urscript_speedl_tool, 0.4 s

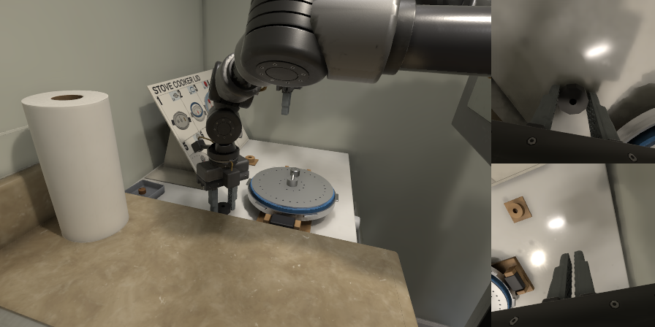R 144 231 917, 0 100 0, 38 0 92, 6. L -39 377 549, 0 100 0, 82 0 57, 37. Base. Camera 391, 2 43 90, 100 -4 0

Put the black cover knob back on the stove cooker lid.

speedl(in_tool([0.000, 0.000, 0.000, 0.00, 0.00, 0.00]), a=5) # right
rq_move(236) # right
speedl(in_tool([0.001, 0.000, -0.069, 0.00, 0.00, 0.00]), a=5) # left
rq_move(192) # left
set_base([0.000, 0.000, 0.000])
